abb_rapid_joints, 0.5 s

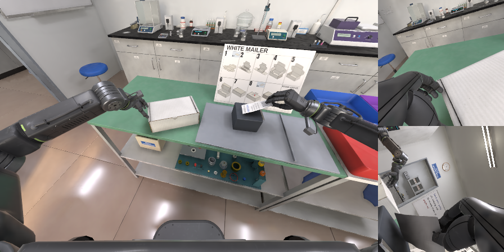R joints 78 77 -93 83 16 54 50, 552 -334 944, 61 60 -52, 10 59 80, 0, tips 13 35 104, 18 44 104, 4 41 105, -10 37 102, -23 39 92. L joints 72 57 -70 112 54 -67 81, 565 195 885, 10 -37 -92, -96 -29 1, 61, tips 14 -3 104, 18 -78 105, 4 -76 105, -11 -77 102, -23 -77 91. Torso joints 600. Base. Head 0 48. Camera 128 -1 1269, 67 0 -74, 0 -100 0
T_ROB_R: MoveAbsJ [78.0,77.3,-93.1,83.2,15.6,53.5,50.4], vmax, fine, tool0;
T_ROB_R: g_MoveTo 0.0;
T_ROB_R: Set_thumb [12.6,35.1,103.8];
T_ROB_R: Set_index [17.9,43.9,104.4];
T_ROB_R: Set_middle [3.5,40.8,105.0];
T_ROB_R: Set_ring [-10.4,37.2,101.7];
T_ROB_R: Set_little [-23.4,39.5,92.1];
T_ROB_L: MoveAbsJ [71.9,57.4,-70.5,111.6,53.6,-66.5,80.8], vmax, fine, tool0;
T_ROB_L: g_MoveTo 61.4;
T_ROB_L: Set_thumb [13.7,-3.0,104.0];
T_ROB_L: Set_index [18.2,-77.7,105.2];
T_ROB_L: Set_middle [3.5,-76.2,105.2];
T_ROB_L: Set_ring [-10.9,-76.6,102.1];
T_ROB_L: Set_little [-23.0,-77.0,91.0];
Set_torso [599.8];
Set_base [0.0,0.0,0.0];
Set_head [-0.1,48.1];

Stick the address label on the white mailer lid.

T_ROB_R: MoveAbsJ [79.6,77.7,-92.5,84.4,14.2,52.2,53.0], vmax, fine, tool0;
T_ROB_R: Set_thumb [11.9,39.1,102.4];
T_ROB_R: Set_index [17.3,41.3,103.6];
T_ROB_R: Set_middle [3.8,38.4,102.9];
T_ROB_R: Set_ring [-10.3,37.0,101.5];
T_ROB_R: Set_little [-23.5,39.4,92.1];
T_ROB_L: MoveAbsJ [71.1,56.7,-71.3,111.0,52.7,-66.3,81.2], vmax, fine, tool0;
T_ROB_L: g_MoveTo 60.3;
T_ROB_L: Set_thumb [12.3,-3.3,104.2];
T_ROB_L: Set_index [17.8,-75.2,106.0];
T_ROB_L: Set_middle [3.5,-75.8,105.2];
T_ROB_L: Set_ring [-10.8,-76.2,102.1];
T_ROB_L: Set_little [-23.1,-77.8,90.5];
Set_torso [599.0];
Set_base [0.0,0.1,0.0];
Set_head [-0.2,48.1];
